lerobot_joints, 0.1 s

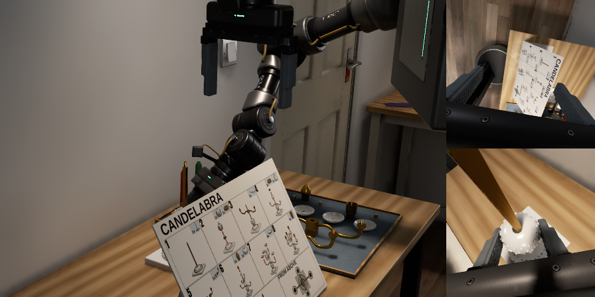R joints 63 36 -120 96 6 -36 -91, 558 -167 905, 62 34 -71, 48 -87 0, 54. L joints 139 42 -121 127 -72 30 -130, 420 294 1308, 0 0 -100, 87 -50 -1, 110. Torso joints 930. Camera 399 1167 1507, 5 -95 -31, -100 -7 3
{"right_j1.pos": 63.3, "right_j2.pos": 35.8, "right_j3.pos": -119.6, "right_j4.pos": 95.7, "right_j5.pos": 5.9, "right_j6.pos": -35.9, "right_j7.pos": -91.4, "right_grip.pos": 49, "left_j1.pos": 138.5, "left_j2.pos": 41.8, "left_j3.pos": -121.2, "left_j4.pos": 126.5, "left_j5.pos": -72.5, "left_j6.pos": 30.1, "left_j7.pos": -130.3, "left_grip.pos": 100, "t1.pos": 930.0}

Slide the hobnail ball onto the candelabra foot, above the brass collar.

{"right_j1.pos": 60.6, "right_j2.pos": 34.1, "right_j3.pos": -120.4, "right_j4.pos": 91.3, "right_j5.pos": 8.8, "right_j6.pos": -33.8, "right_j7.pos": -92.6, "right_grip.pos": 40, "left_j1.pos": 138.6, "left_j2.pos": 41.9, "left_j3.pos": -121.2, "left_j4.pos": 126.7, "left_j5.pos": -72.5, "left_j6.pos": 30.1, "left_j7.pos": -130.2, "left_grip.pos": 100, "t1.pos": 929.9}
